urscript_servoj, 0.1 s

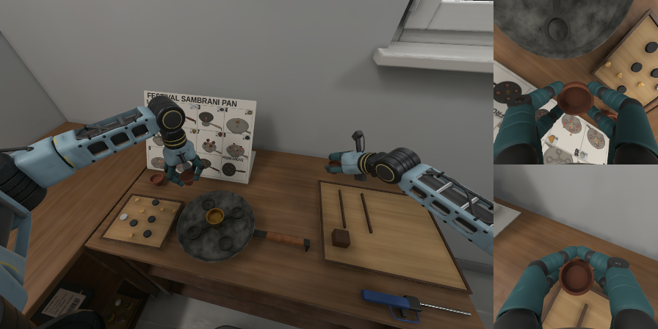R joints 62 47 -70 89 58 -39 108, 666 -178 118, 69 35 -64, 45 -89 0, 0, tips 19 -4 130, 19 7 130, -19 30 131, -19 -29 131. L joints 76 58 -76 98 82 -93 -10, 492 287 121, 0 1 -100, -65 76 0, 29, tips 19 23 130, 19 -23 131, -19 -23 131, -19 22 131. Torso joints 637. Base. Head 12 45. Camera 134 17 580, 69 15 -71, 21 -98 0
servoj([1.0814, 0.8285, -1.2180, 1.5449, 1.0059, -0.6856, 1.8847]) # right
rq_move(255) # right
set_thumb([0.019, -0.004, 0.130]) # right
set_index([0.019, 0.007, 0.130]) # right
set_middle([-0.019, 0.030, 0.131]) # right
set_ring([-0.019, -0.029, 0.131]) # right
servoj([1.3187, 1.0157, -1.3207, 1.7161, 1.4362, -1.6213, -0.1794]) # left
rq_move(188) # left
set_thumb([0.019, 0.023, 0.130]) # left
set_index([0.019, -0.023, 0.131]) # left
set_middle([-0.019, -0.023, 0.131]) # left
set_ring([-0.019, 0.022, 0.131]) # left
set_torso([0.637])
set_base([0.000, 0.000, 0.0000])
set_head([0.2101, 0.7838])

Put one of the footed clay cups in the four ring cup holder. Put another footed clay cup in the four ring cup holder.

servoj([1.0818, 0.8595, -1.2294, 1.6139, 1.1983, -0.6659, 1.6458]) # right
set_thumb([0.019, 0.005, 0.126]) # right
set_index([0.019, -0.007, 0.123]) # right
set_middle([-0.019, 0.016, 0.128]) # right
set_ring([-0.019, -0.013, 0.127]) # right
servoj([1.3088, 0.9984, -1.3190, 1.8126, 1.4355, -1.6328, -0.0820]) # left
rq_move(221) # left
set_thumb([0.019, 0.013, 0.128]) # left
set_index([0.020, -0.006, 0.126]) # left
set_middle([-0.018, -0.007, 0.126]) # left
set_ring([-0.018, 0.007, 0.126]) # left
set_base([0.000, 0.000, 0.0002])
